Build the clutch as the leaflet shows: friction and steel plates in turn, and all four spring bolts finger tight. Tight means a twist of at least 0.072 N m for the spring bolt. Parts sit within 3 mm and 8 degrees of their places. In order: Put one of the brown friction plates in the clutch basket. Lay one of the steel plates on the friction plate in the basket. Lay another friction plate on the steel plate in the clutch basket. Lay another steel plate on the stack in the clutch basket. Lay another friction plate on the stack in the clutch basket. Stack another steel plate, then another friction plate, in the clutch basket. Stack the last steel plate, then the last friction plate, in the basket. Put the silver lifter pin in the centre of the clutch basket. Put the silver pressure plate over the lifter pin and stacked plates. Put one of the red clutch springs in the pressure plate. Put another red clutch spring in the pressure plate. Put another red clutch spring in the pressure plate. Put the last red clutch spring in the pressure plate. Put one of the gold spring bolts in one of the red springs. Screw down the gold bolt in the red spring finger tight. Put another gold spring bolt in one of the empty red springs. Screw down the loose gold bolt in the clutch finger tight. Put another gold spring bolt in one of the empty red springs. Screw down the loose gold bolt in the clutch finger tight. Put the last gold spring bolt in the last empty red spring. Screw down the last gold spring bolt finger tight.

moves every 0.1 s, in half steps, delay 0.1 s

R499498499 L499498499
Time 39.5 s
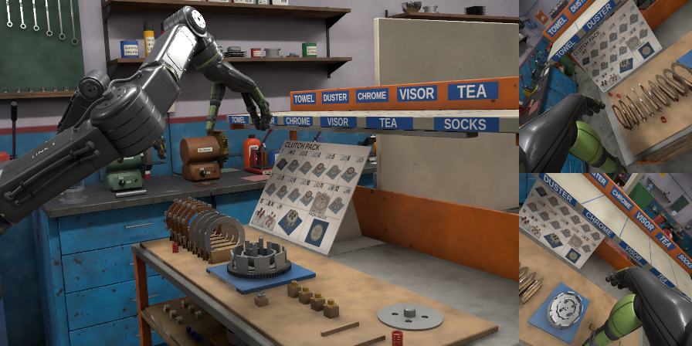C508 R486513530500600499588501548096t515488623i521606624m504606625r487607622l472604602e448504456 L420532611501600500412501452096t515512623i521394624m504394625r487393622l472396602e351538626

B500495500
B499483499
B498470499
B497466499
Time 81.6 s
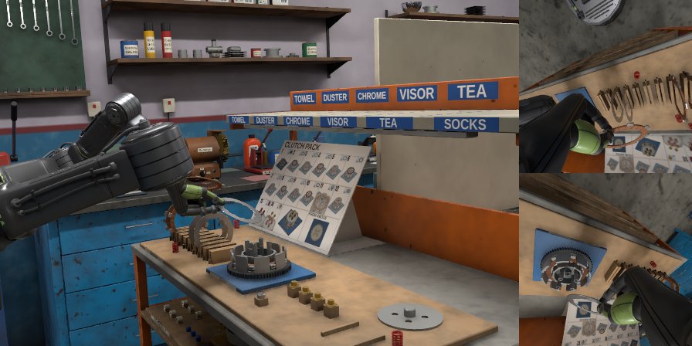C508 R476557540589520542469592523000t515542624i517554626m507545563r490542556l478542551e459519445 L453544579578536552511411544000t515460624i517447626m507455562r490457555l478458551e371536606

R531540460483478461500 L516510468543532495500e514500492
R525552468488486476500 L512508478530522496500e510498493
R516548479493492487500 L505504487514512498500e504496496
R510542488 L499500496e501500499
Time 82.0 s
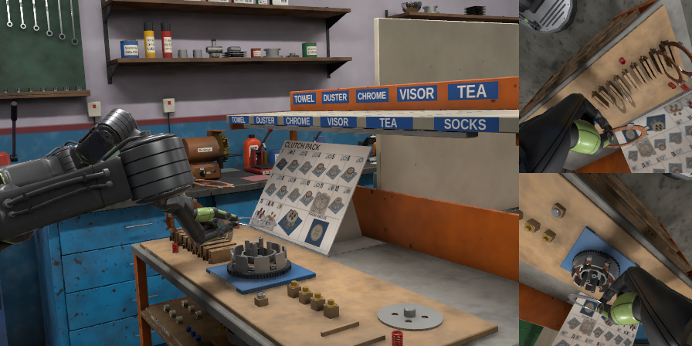C508 R482565533585504553490599509000t515542624i517554626m507545563r490542556l478542551e460522439 L456546572588520543514402516000t515460624i517447626m507455562r490457555l478458551e373535605

R504522493 L497496500500500500500t503489496e501500499
Le500500500
Rt503512496r500501500
hold
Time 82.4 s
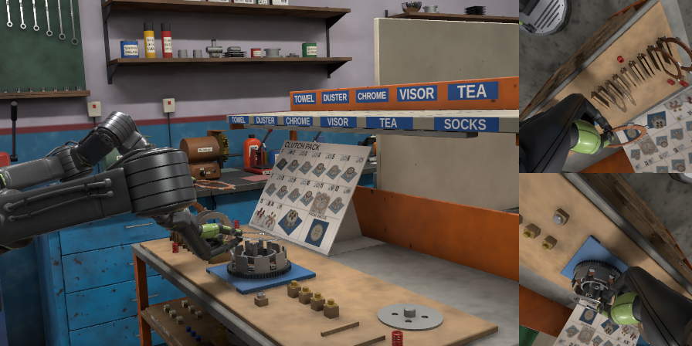C508 R483571531584503554492599508000t515542624i517554626m507545563r490542556l478542551e461526437 L457546572589519542515402514000t515460624i517447626m507455562r490457555l478458551e373535605

hold
hold
R499498501 L497498500
R497498503 L496498501
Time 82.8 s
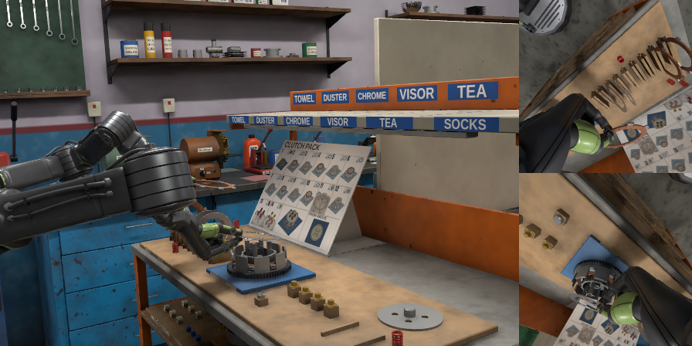C508 R483571531584503554492599508000t515542625i517554626m507545563r490543556l478542551e461526437 L457546572589519542515402514000t515460624i517447626m507455562r490457555l478458551e373535605

hold
hold
hold
R497512500500506500500
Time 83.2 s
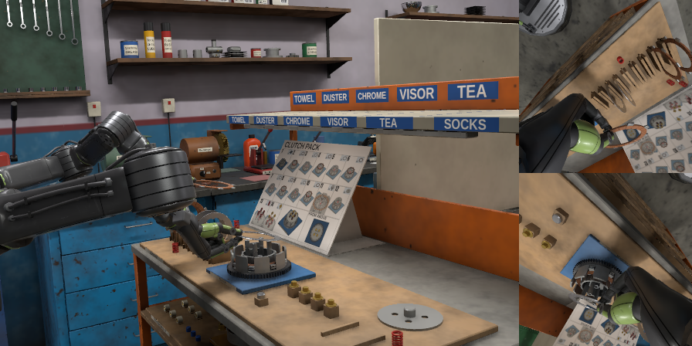C508 R483571532584503554492599508000t515542625i517554626m507545563r490543556l478542551e461526438 L456546572589519542515402514000t515460624i517447626m507455562r490457555l478458551e373535605

R497524503499512501500
R497526503
R497524500
R499522499
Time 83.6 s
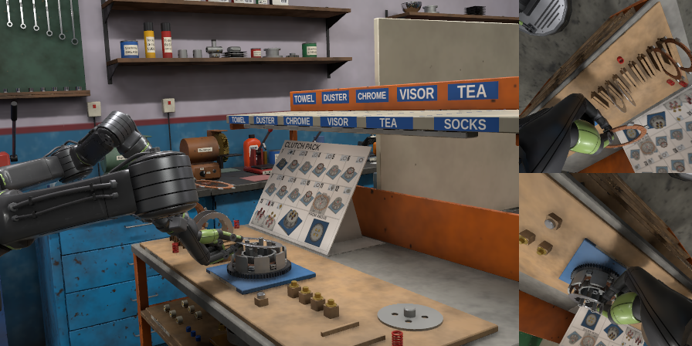C508 R483576532587504549491599507000t515542625i517554626m507545563r490543556l478542551e462528441 L456546572589519542515402514000t515460624i517447626m507455562r490457555l478458551e373535605

R499516499
R497510500
hold
hold
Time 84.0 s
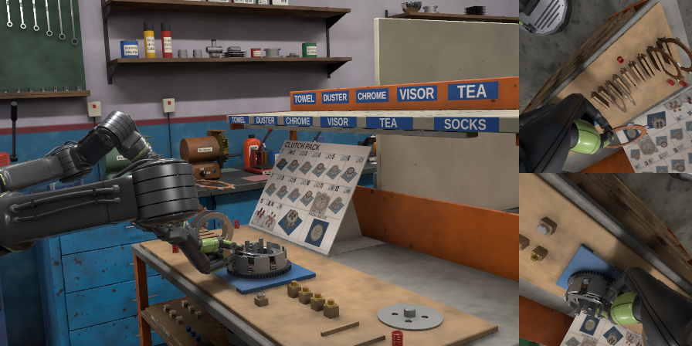C508 R483580532587504549491599507000t516541625i517553625m507545563r490543556l478542551e462530442 L456546572589519542515402514000t515460624i517447626m507455562r490457555l478458551e373535605

hold
R497494500t501506498i501495498
R496492498t499500500i500499500
R492492497t500498500i500502500
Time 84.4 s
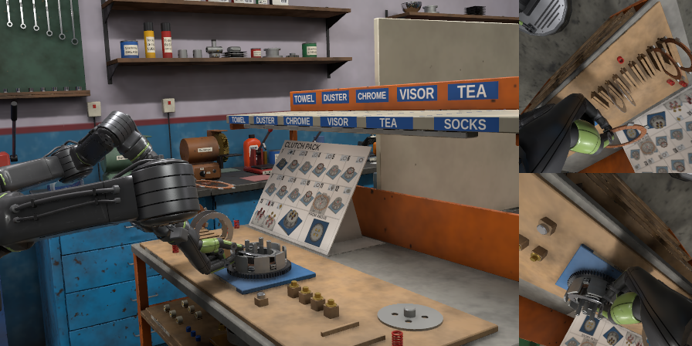C508 R483580532587504549491599507000t516541625i517553626m507545563r490543556l478542551e462530442 L456546572589519542515402514000t515460624i517447626m507455562r490457555l478458551e373535605

R486492494t500496500i499503500
R478494488t500496500i499504500
R472492485t500497500i499503500 L499498496
R469478485i500503500 L509504480
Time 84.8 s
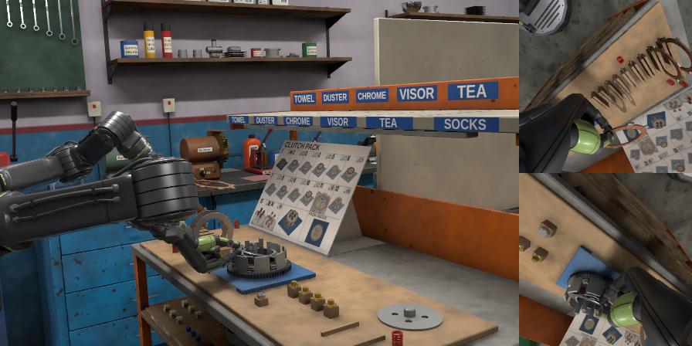C508 R481579530587504550491599507000t515537625i516556626m507545563r490543556l478542551e462530441 L456546572589519542515402514000t515460624i517447626m507455562r490457555l478458551e373535605

R472462482 L524510461499498499500
R478444468t500499500i500500499m500500502r500500503l500499501 L535516441
R487430454501500499500i499500500m500498507r500497506l501498505e488458450 L543520426497496500500
R507440435m500497507r500499504l500499504e483468422 L546520420496496498500
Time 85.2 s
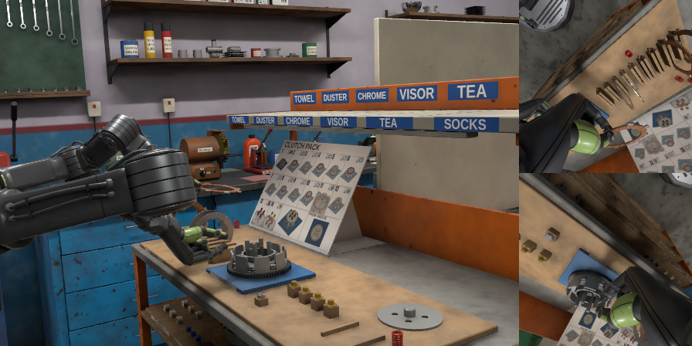C508 R475569525587504550492599507001t515536625i516558625m507545564r490543558l478541551e460523434 L463549563588519543514402515000t515460624i517447626m507455562r490457555l478458551e384535597

R527460416m500499506r500498505l500499503 L544520422497498497500
R536470410m499501504r500499505l501498503 L544520422496498498500
R537470412m499501504r500499503 L544520425496498498500
R537470412m500500502r500500502l501499502 L543524429497498497500
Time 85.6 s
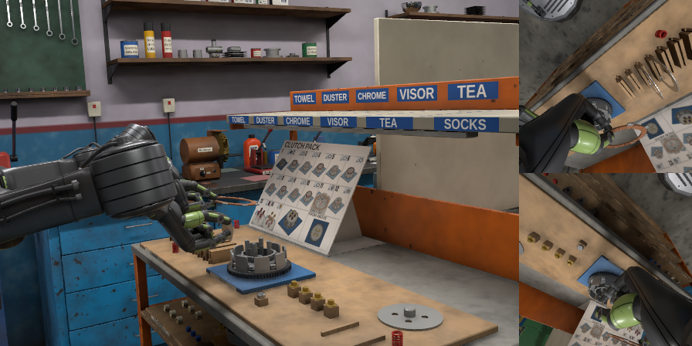C508 R480561509587503550492599508001t515535625i516559626m506543571r490540564l478539556e456522416 L472553547587520545513403518000t515460624i517447626m507455562r490457555l478458551e394536586

R534470417m500500502 L538528436497498497500
R527474433l500501501 L531536451
R521482452 L522542468497500500500
R510488476l500501501 L513542482
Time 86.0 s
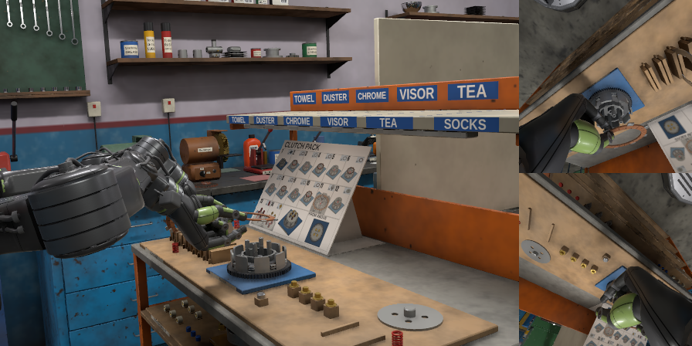C508 R488555491587503550492599508001t515535625i516559626m506544574r490540566l479538558e446527395 L481560533587520546512403520000t515460624i517447626m507455562r490457555l478458551e402539573

L507536490
Rl500500501 L503520497
hold
L497498500
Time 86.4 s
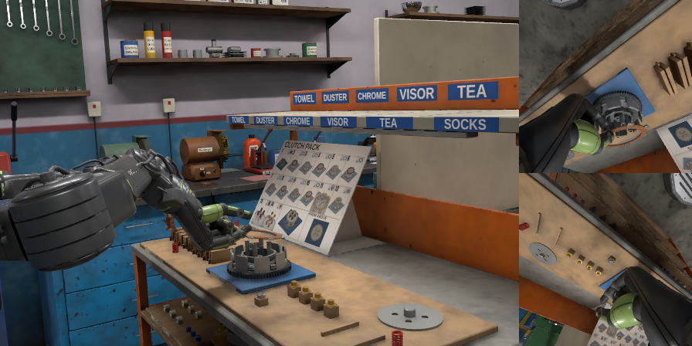C508 R489554488587503550492599508001t515535625i516559626m506544574r490540566l479539559e444528392 L484568530587521546512403521000t515460624i517447626m507455562r490457555l478458551e404543570

hold
L497500500
L497514500501502499500
L497530500
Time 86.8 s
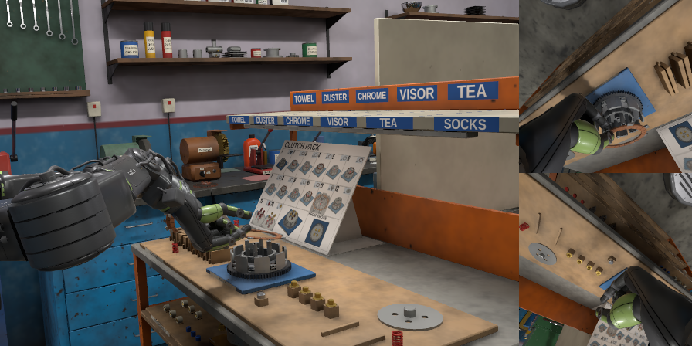C508 R489554488587503550492599508001t515535625i516559626m506544574r490540566l479539559e444528391 L484569530587520546512403521000t515460624i517447626m507455562r490457555l478458551e404543570

L496532501500500497500
L496528501
L496524501
L497518500
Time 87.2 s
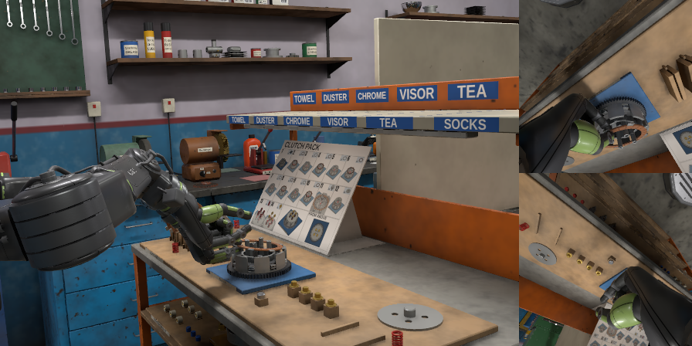C508 R489554488587503550492599508001t515535625i516559626m506544574r490540566l479539559e444528392 L484576530587519545511403520000t515460624i517447626m507455562r490457555l478458551e403548570

L497510500
hold
hold
hold
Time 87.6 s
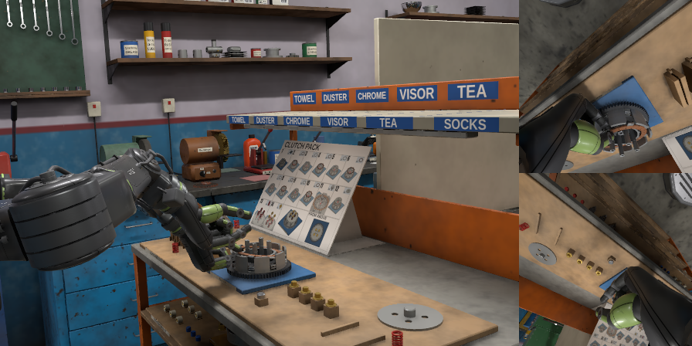C508 R489554488587503550492599508001t515535625i516559626m506544574r490540566l479539559e444528392 L484578530587519545511403520000t515460624i517447626m507455562r490457555l478458551e403549570

Rt500498500i500502500 L497494500t502495498i501506498
L497492500t499500500i500501500
L492492497t500502500i500498500
L485492493t500504500i499496500
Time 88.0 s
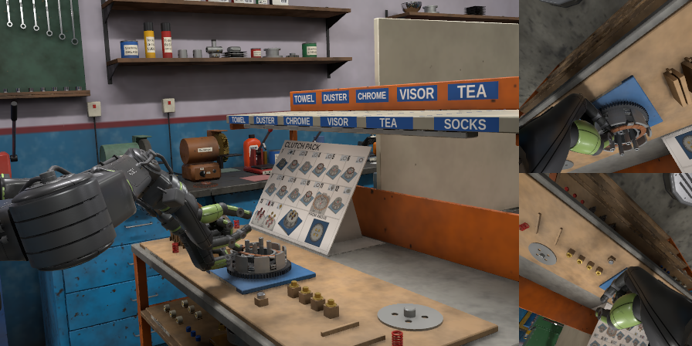C508 R489554488587503550492599508003t515534625i516560625m506544575r490540566l479539559e444528392 L484578530587519545511403520000t515461624i517447626m507455562r490457555l478458551e403548570

L475492488i499495500
L469490485
L468474484t501500500i500497500
L466454488499498501500t500499500i500498500m500500502r500501502l500501501
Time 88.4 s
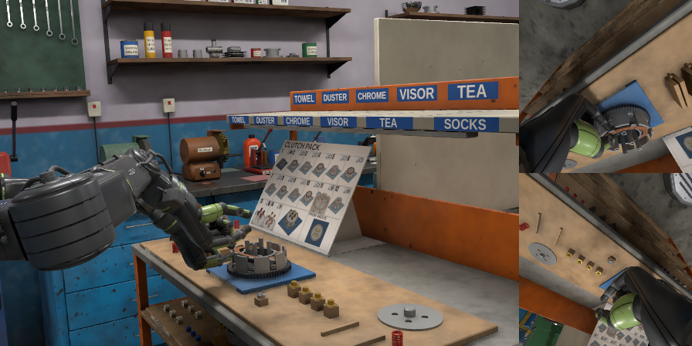C508 R489554488587503550492599508004t515533625i516560626m506544575r490540566l479539559e444528391 L478576527587519545511403520001t515465624i516442626m507455562r490457555l478458551e403547571

L459434503491492503500t500501500m500500504r500502504l500502504
R494496506501502501500 L450422523483486502500t500501500m500501508r501503505l501503504
R482490525504506510500 L445428547472480502500m500501505r500501506l501501505
R468484547509512521500e527462549 L445440567463474505500m500503505e456444570
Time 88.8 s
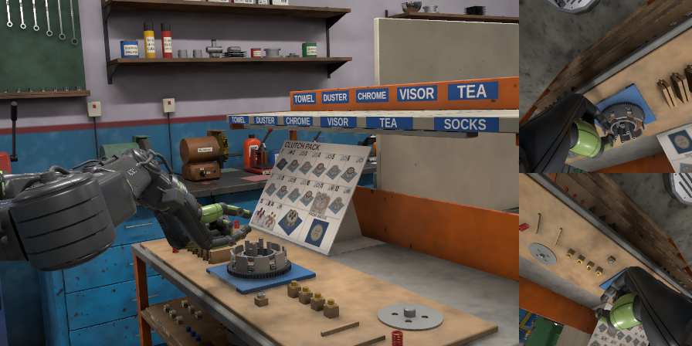C508 R489554488587503549491599509004t515533625i516560626m506544575r490540566l479539559e444528392 L470564527585523548511405528002t515465624i516440626m507455567r490459559l478460554e402542574

R456478570516518529500e534448570 L444446578460472505500m499501504r500500504l500500503e446442577
R447474581520522536500e533448584 L443444579460470505500r500500502
R443474585520522539500e529452588 L444446578459470506500r500500502l500500502
R443474585522522540500e522458590 L447448578459470506500m500499502l501500501
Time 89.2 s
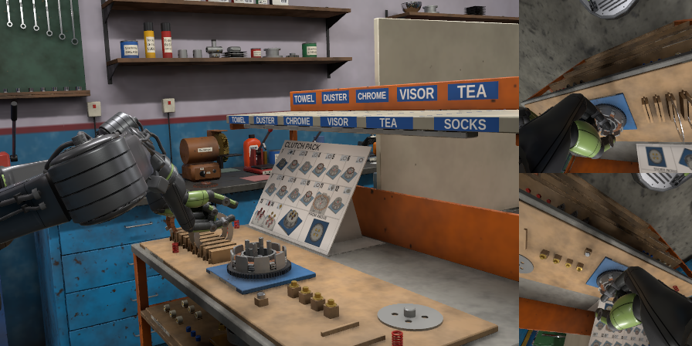C508 R481551501590517539473594522004t515533625i516560626m506544575r490540566l479539559e451518407 L458552543574541554505417555001t515465624i516440626m506457573r490460565l478461558e391535589

R444474584523522539500e515466585 L451460585459470506500l501500501
R447476584522522537500e511472581 L458472592457470505500
R451480588522522540500e509480582 L467482601457470505500
R455488589522522540500e508490581 L474496603460470505500
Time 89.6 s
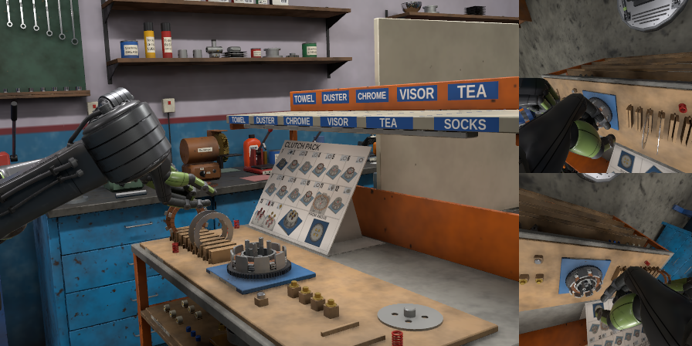C508 R469546519588539528452577543004t515533625i516560626m506544575r490540566l479539559e455509427 L447544562560561552493439579002t515465624i516440626m506456575r490459566l479461559e377537602

R464498593523522539500e507502579 L479504603460470505500
R471504594523522539500e505510575 L482506603460472505500
R477510591523522539500e504518574 L482508603463474505500
R481514590523522539500e504524571 L482510603463472505500
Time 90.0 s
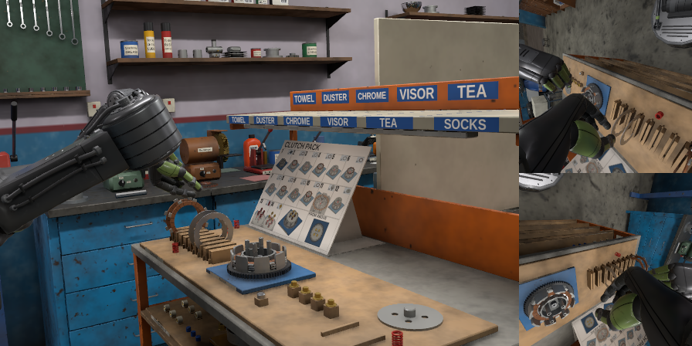C508 R460547540576561521442551563004t515533625i516560626m506544575r490540566l479539559e456509445 L442545585546579541476466591002t515465624i516440626m506456575r490459566l479461559e363543611

R484518590522522537500e501528568 L483512604463472505500
R487518590522522537500e498532568 L486514599465474503500
R488522589522522537500e497538564 L495528579472480502500
R492526582520520533500e496540556 L504538557483486502500
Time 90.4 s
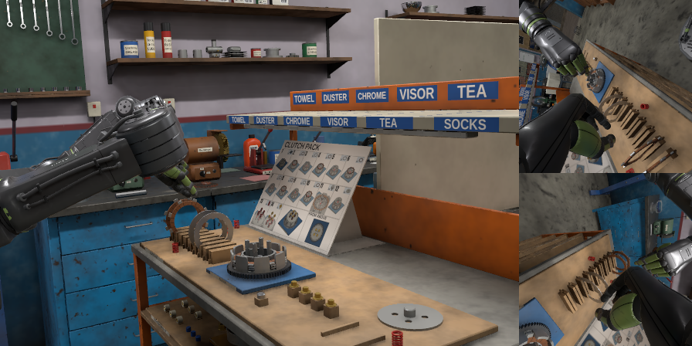C508 R456551561559578520443522579004t515533625i516560626m506544575r490540566l479539559e456514461 L438549608536590525458492590002t515465624i516440626m506456575r490459566l479461559e354547614

R504536565518514524500e498542544 L512544533491492503500
R513542546512510516500 L514540514497496500500
R519542526 L508522503
R518536513503500500500
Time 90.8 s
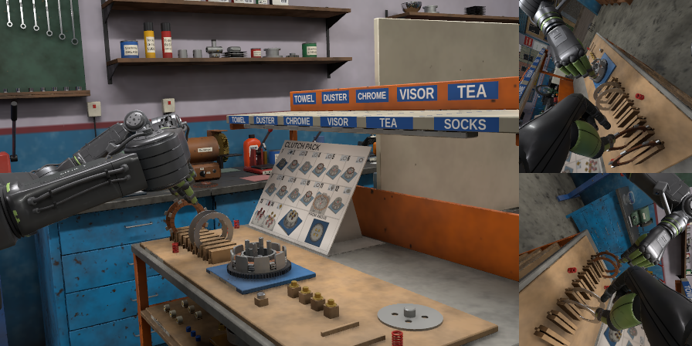C508 R455559577544587523451502587004t515533625i516560626m506544575r490540566l479539559e455523471 L440559617534592518452500588002t515465624i516440626m506456575r490459566l479461559e353551614

R510520504503500500500
L499498496500500500500
hold
hold
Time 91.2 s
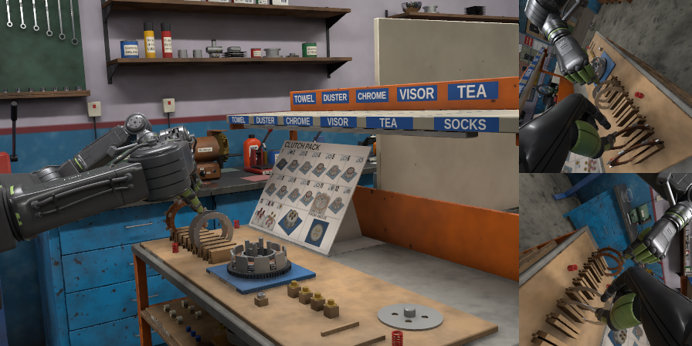C508 R457565579544587524452500588004t515533625i516560626m506544575r490540566l479539559e455527473 L440560617534592518452500588002t515465624i516440626m506456575r490459566l479461559e353551614

hold
hold
R499498496 L500496497
R500498494 L500494494
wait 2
